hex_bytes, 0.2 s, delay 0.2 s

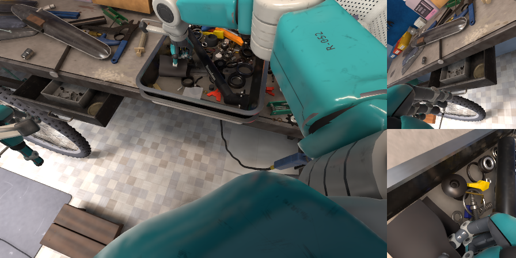R -44 316 370, -12 92 -38, 25 40 88, 0, tips 12 24 72, 13 33 72, 4 30 42, -7 28 37, -14 28 34. L -241 227 104, 0 100 0, 49 0 -87, 63, tips 10 8 81, 14 -69 82, 3 -70 83, -8 -70 80, -19 -69 68. Camera 379, 0 88 48, 100 0 0

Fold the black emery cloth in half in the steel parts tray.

800800800800800800FFF800800800800800800800800800800800800800800800800800800800800800000800800800800800800800800800800800800800800800
